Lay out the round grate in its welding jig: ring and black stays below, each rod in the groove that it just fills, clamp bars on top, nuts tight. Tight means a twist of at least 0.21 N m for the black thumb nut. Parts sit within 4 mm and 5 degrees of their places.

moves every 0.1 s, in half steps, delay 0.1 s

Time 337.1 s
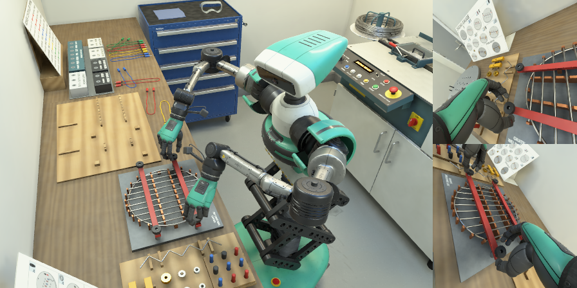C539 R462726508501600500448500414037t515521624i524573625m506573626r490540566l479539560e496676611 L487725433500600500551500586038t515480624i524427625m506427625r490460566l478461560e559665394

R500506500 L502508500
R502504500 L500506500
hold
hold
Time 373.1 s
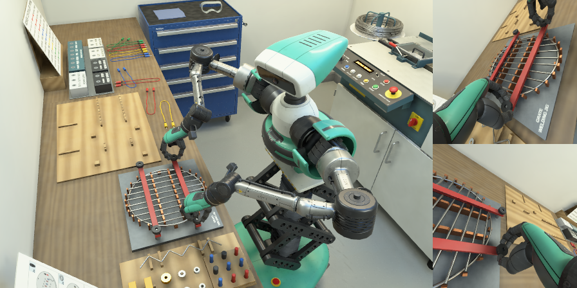C539 R462728509501600499402501521020t515530623i523566625m506565624r490542556l478541551e483665586 L488728433501600499590499456020t516470624i523436624m506434625r490457556l478458551e584669387

R498500500500592500500e481478413 L498496500502592500500e459538501
R500500500500602500500e497446407 L498496500500604500500
R500500500502610499500e510426404 L498496500502610500500
R500500502502610499500e516438413 L498496501502610500500
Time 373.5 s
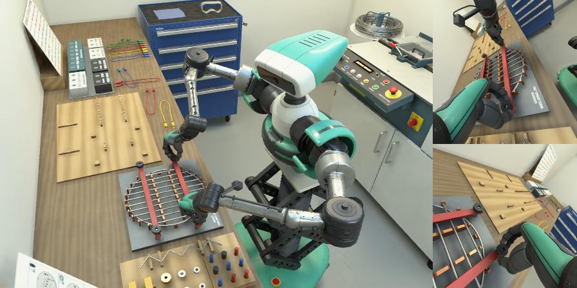C539 R462729508500600499439501579020t514530623i523566625m506565624r490542556l478541551e482656567 L488728432501600499540499408020t517470624i523436624m506434625r490457556l478458551e572674388

R500498502500578500500t505522493r500501499e511470445 L498496501502580500500t496478492
R500498502500534500500 L497496503502536500500
Rt509522493m500490496 Lt492478492i500510498
R501498502500498500500 L501498502500500500500
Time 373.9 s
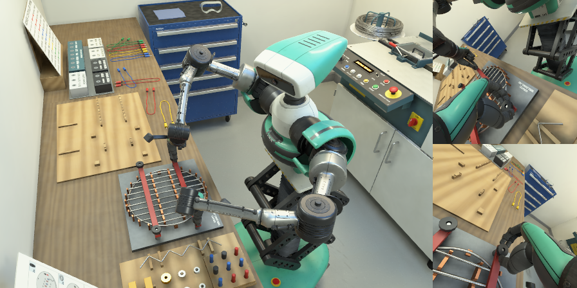C539 R462728508500600500480500598021t511530623i524565625m506566624r490543556l478541551e483652560 L488728432500600500496500400019t520469624i523435624m506435624r490457556l478458551e563675390

R501498502500498500500t511523492 Lt490478491m500510496
hold
hold
hold
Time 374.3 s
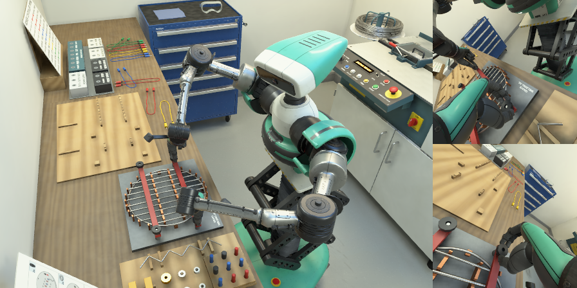C539 R462728508500600500479500598021t512530624i524565625m507566624r490543556l478541551e483652561 L488728432500600500497500400019t519469624i524436625m506435625r490457556l478458551e564675390

R500498502500498500500t508518495i499492498m499492498 L500498502500500500500t495484495i499506498m500508497
R501498502500496500500t503506498i499497499m500497499 L500498502500498500500t497494498i500502499m500503499
R501498502500496500500t500499500i500501500m500501500 L500498502500496500500t500501500i500499500m500499500
R500500502500490500500t500499500i500501500 L500498502500488500500t500501500i500499500
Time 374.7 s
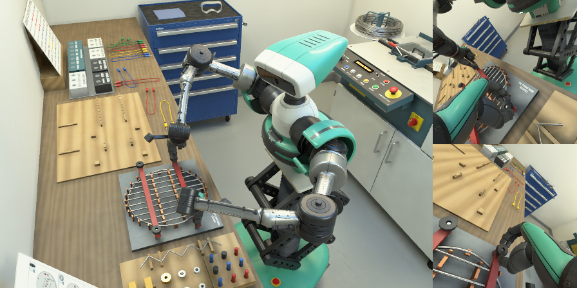C539 R462728508500600500477500597022t513529624i524566625m507566625r490543556l478541551e483652561 L488728432501600500499500400020t520470624i525436625m506435625r490457556l478458551e564675390

R500500502500454500500t500499500i500502500m500502500 L500498502500454500500t499501500i500498500m500498500
R500498502500414502500t500499500i500503500m500503500e510480543 L500498502500416502500t499501500i500497500m500497500
R502498500500396502500t500494500i500506500m500506500r500499501l500499501 L501498502500398502500t498505500i500494500m500494500r500501501l500501501
R502498500500396500500t502492500m500506500r500499502l501498503 L503498503500396500500t497508500i499491500m500493500r500501502l500500503
